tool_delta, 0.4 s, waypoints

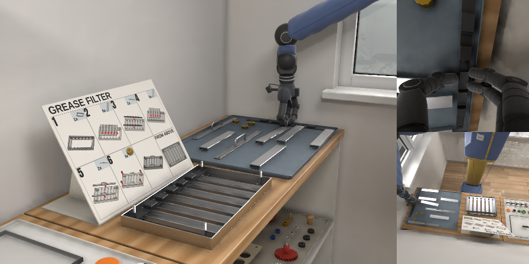R 356 475 1760, 7 99 12, 50 -14 85, 19, tips 0 -21 159, 15 20 160, -15 20 160. Base. Camera 488, 0 28 96, 100 1 0

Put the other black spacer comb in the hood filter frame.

R500496499516501500501t500501499i500501501m500501501 B500500501
